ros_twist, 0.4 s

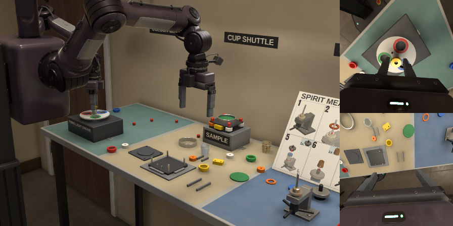R 362 -495 1120, 0 0 -100, 0 -100 0, 110. L 361 123 985, 0 0 -100, 65 76 0, 37. Base. Camera -482 -1312 1485, 64 71 -31, 75 -67 1

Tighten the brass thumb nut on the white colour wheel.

right_twist: {linear: {x: 0.000, y: 0.000, z: 0.000}, angular: {x: 0.00, y: 0.00, z: 0.00}}
right_gripper: {position: 0.110}
left_twist: {linear: {x: 0.001, y: 0.001, z: 0.001}, angular: {x: 0.00, y: 0.00, z: 0.01}}
left_gripper: {position: 0.003}
cmd_vel: {linear: {x: 0.000, y: 0.000}, angular: {z: 0.000}}
